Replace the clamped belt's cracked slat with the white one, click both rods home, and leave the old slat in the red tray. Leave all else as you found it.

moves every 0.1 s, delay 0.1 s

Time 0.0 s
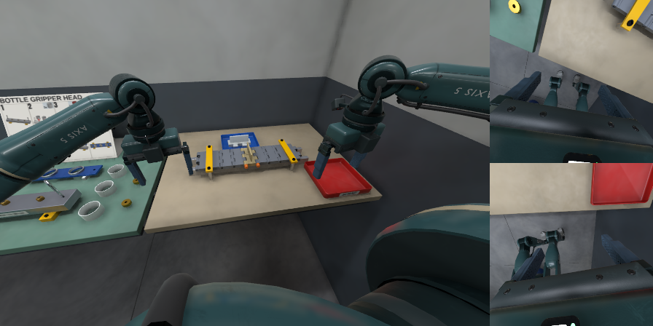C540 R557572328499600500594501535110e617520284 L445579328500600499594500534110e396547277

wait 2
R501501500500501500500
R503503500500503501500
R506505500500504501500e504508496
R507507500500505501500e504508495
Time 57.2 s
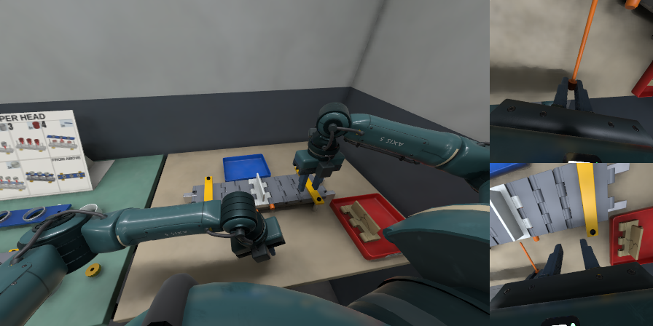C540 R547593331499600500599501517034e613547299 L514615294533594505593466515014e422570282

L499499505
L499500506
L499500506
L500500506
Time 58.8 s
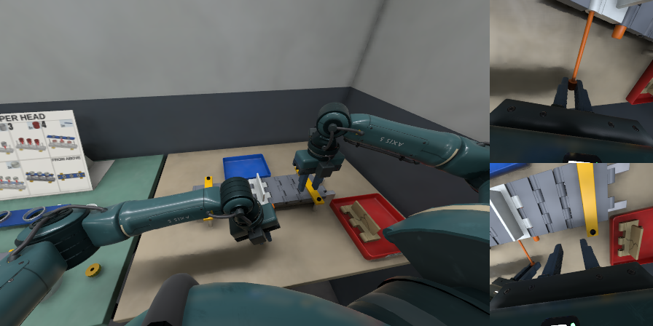C540 R547593331499600500599501517034e613547299 L513615304534594505593466515014e422569283

L499500506
L499500506
L499500506
L499500506
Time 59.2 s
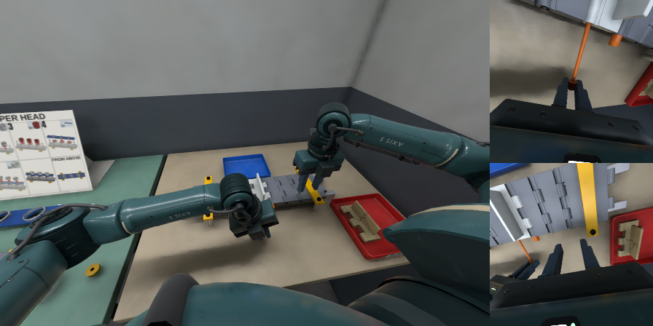C540 R547593331499600500599501517034e613547299 L512615307533594505593466515014e422568283

L499500506
L499500506
L499500505
L499500505
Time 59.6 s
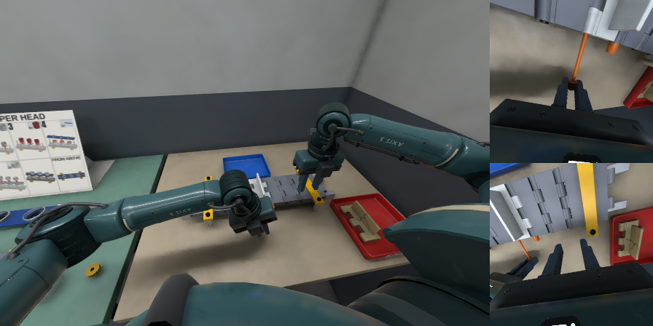C540 R547593331499600500599501517034e613547299 L512615309533594504593466515014e423568283

L499500506
L499500506
L499500506
L499500505
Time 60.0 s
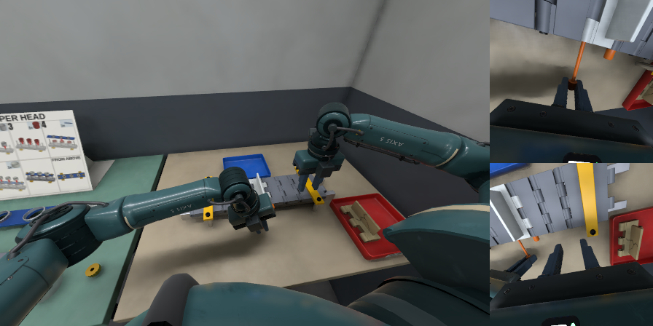C540 R547593331499600500599501517034e613547299 L511615311533594505593466515014e423567283

L499500505
L499500506
L499500506
L499500506
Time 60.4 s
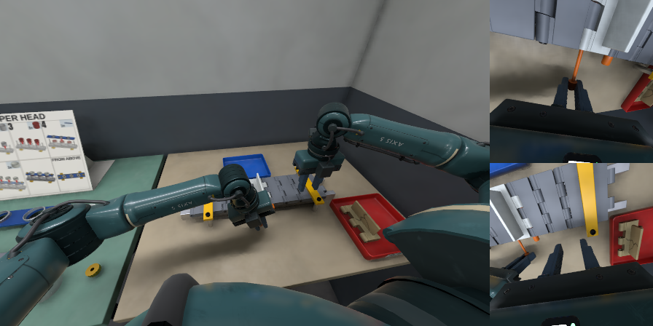C540 R547593331499600500599501517034e613547299 L511615314534594504593466515014e423567284

L499500506
L499500506
L499500505
L499500506
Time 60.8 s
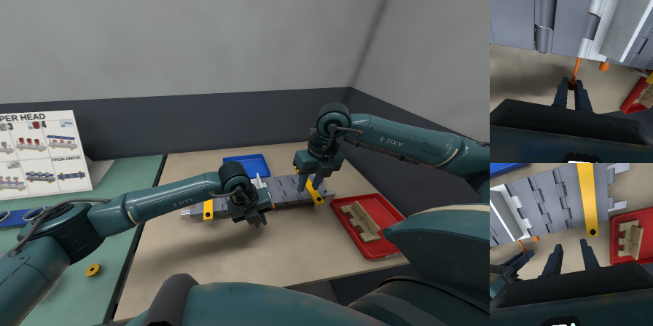C540 R547593331499600500599501517034e613547299 L511615316533594504593466515014e424567284

L499500506
L499500506
L499500506
L499500506
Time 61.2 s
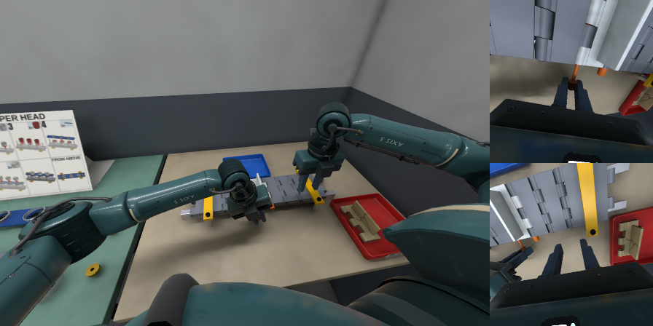C540 R547593331499600500599501517034e613547299 L510615319533594505593466515014e424566284

L499500506
L499500506
L499500506
L499500506
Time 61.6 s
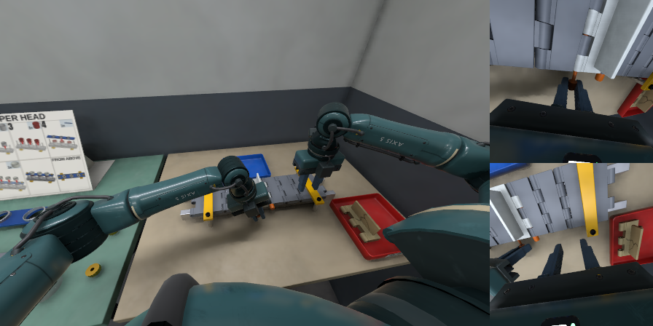C540 R547593331499600500599501517034e613547299 L510615321533594505593466515014e425566285

L499500505
L500500503
L500500501
hold
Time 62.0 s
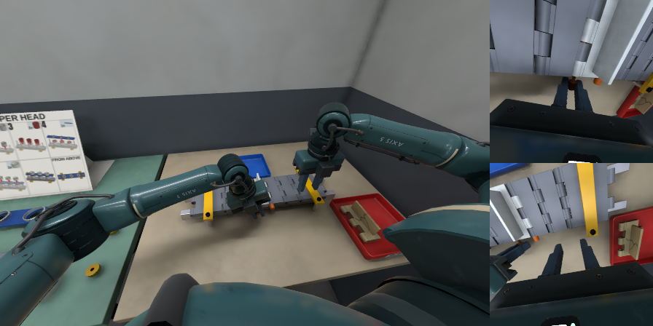C540 R547593331499600500599501517034e613547299 L510615323533594505593466515014e425566285

hold
L500500501
L499500503
L499500504
L500500504
L500500503
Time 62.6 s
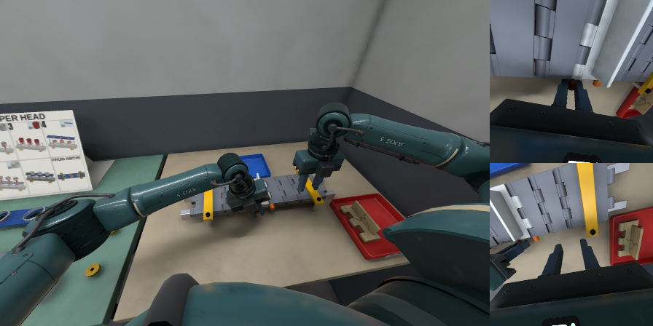C540 R547593331499600500599501517034e613547299 L509615324533594505593466515014e426565285

L499500503
L499500503
L499500503
hold
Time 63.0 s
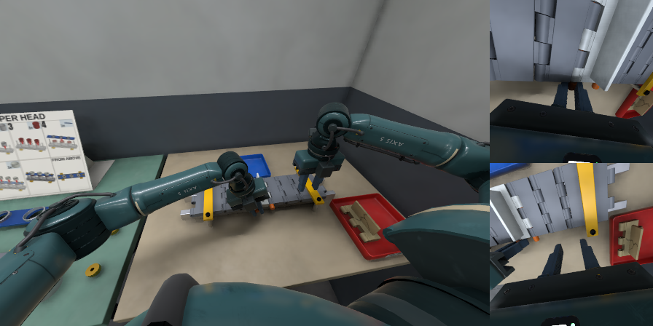C540 R547593331499600500599501517034e613547299 L509615325534594505593466515014e426565285

L499500503
hold
L499500504
L499500504
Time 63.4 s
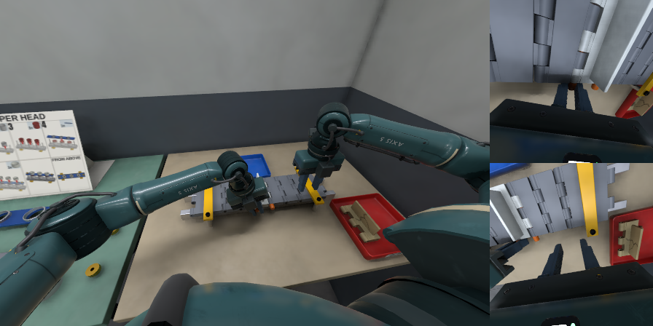C540 R547593331499600500599501517034e613547299 L509615326534594504593466515014e427565285

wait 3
L499500503
L499500501
L499500500
L499500499
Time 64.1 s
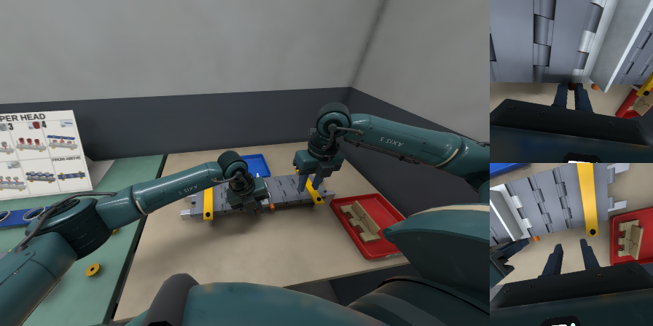C540 R547593332499600500599501517034e613547299 L509615326534594504593466515014e427565285

hold
R500500500
hold
hold
hold
L500500498
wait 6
L500500499
L500500499500500500522
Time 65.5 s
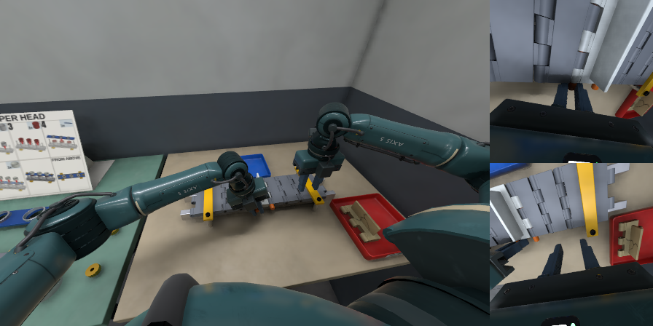C540 R547593331499600500599501517034e613547299 L509615325533594505593466515014e426565285

hold
hold
hold
hold
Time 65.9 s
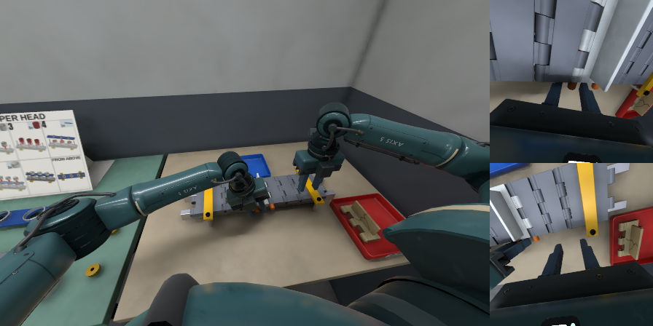C540 R547593331499600500599501517034e613547299 L509615325533594505593466515036e426565285

hold
L500499500
L499496500
R500500500500500500540 L497491499
R500500500500500500540 L494483498
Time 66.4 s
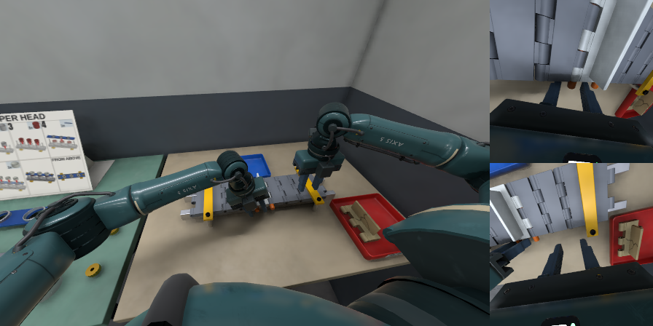C540 R547593331499600500599501517034e613547299 L509614325533594505593466515036e426565285

R500500500500500500540 L491476496500500500540
R500500500500500500540 L488472494500500500540e487491499
R500500500500500500540 L485472491500500500540
R500500500500500500540 L482473488500500500540
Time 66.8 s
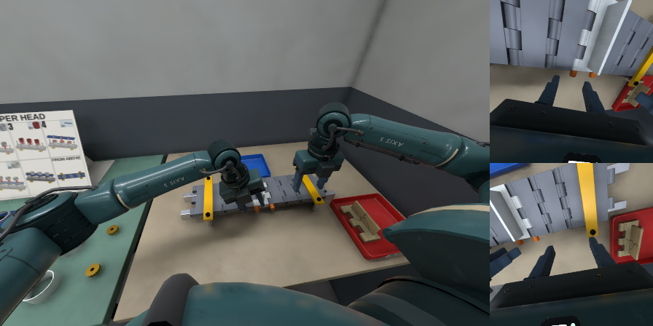C540 R547593331499600500599501517075e613547299 L504602323534594505593466515054e420560285

R500500500500500500535 L480475485499500500540
L480478482499500500540
L479480481500500500538
L480483482
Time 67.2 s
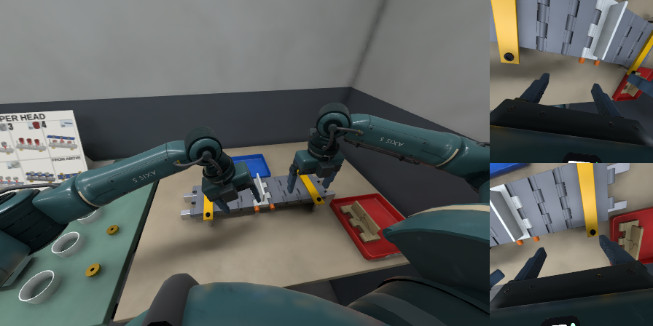C540 R547593332499600500599501517106e613547299 L496593316534594505593466515086e413557283

L482485484
L488488488
L493493493
L497497497
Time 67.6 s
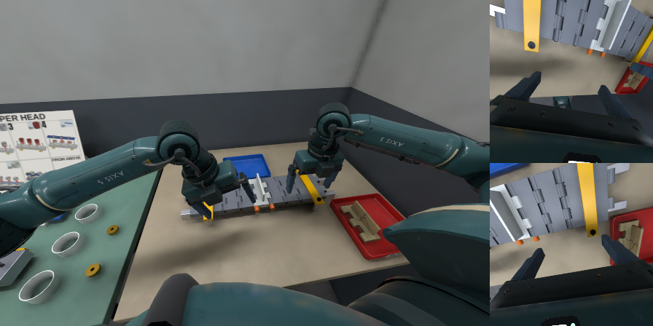C540 R547593332499600500599501517110e613547299 L489587310534594505593466515110e405555280

L499499499
hold
hold
hold
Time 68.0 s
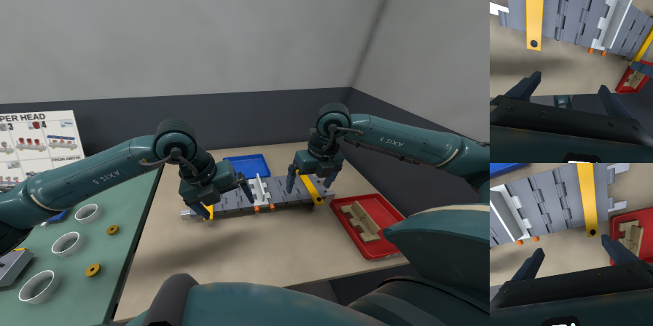C540 R547593331499600500599501517110e613547299 L489587310534594505593466515110e404554279

hold
hold
hold
hold
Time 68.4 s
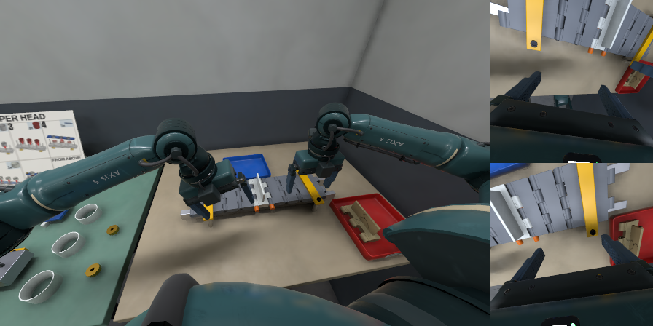C540 R547593332499600500599501517110e613547299 L489587310534594505593466515110e404554279

done
